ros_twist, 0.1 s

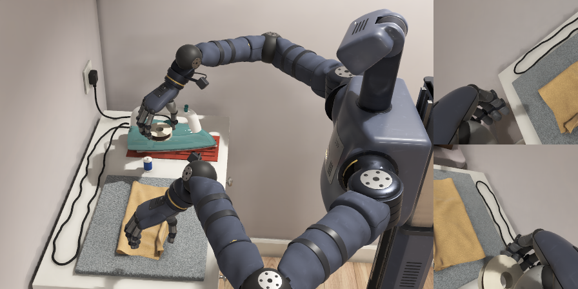R 571 -215 974, 0 0 -100, 80 60 0, 63, tips 15 8 124, 21 85 125, 4 87 125, -13 81 122, -27 83 109. L 533 182 946, 0 0 -100, -100 0 0, 60, tips 15 -9 125, 21 -85 125, 4 -84 125, -13 -84 122, -27 -86 109. Camera 358 1128 1889, 3 -81 -58, -100 -6 3

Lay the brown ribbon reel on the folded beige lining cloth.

right_twist: {linear: {x: 0.032, y: 0.208, z: -0.065}, angular: {x: -0.02, y: 0.01, z: 0.17}}
right_gripper: {position: 0.048}
right_thumb: {thumb_x: 0.000, thumb_y: 0.000, thumb_z: 0.000}
right_index: {index_x: 0.000, index_y: 0.000, index_z: 0.000}
right_middle: {middle_x: 0.000, middle_y: 0.000, middle_z: 0.000}
right_ring: {ring_x: 0.000, ring_y: 0.000, ring_z: 0.000}
right_little: {little_x: 0.000, little_y: 0.000, little_z: 0.000}
left_twist: {linear: {x: 0.000, y: 0.000, z: 0.000}, angular: {x: 0.00, y: 0.00, z: 0.00}}
left_gripper: {position: 0.059}
left_thumb: {thumb_x: 0.000, thumb_y: 0.000, thumb_z: 0.000}
left_index: {index_x: 0.000, index_y: 0.000, index_z: 0.000}
left_middle: {middle_x: 0.000, middle_y: 0.000, middle_z: 0.000}
left_ring: {ring_x: 0.000, ring_y: 0.000, ring_z: 0.000}
left_little: {little_x: 0.000, little_y: 0.000, little_z: 0.000}
